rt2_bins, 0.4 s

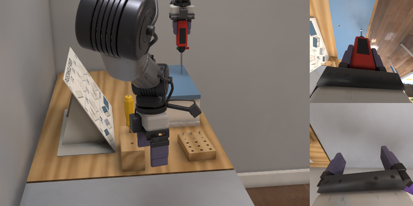R -21 -288 996, 0 0 -100, 72 -69 0, 94. L -339 550 1089, 0 -1 -100, 82 57 0, 42. Base. Camera 439 -1121 1477, -45 82 -36, 88 47 -1

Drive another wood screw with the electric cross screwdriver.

0 128 128 128 128 128 128 0 128 128 127 128 127 128 168 128 128 128
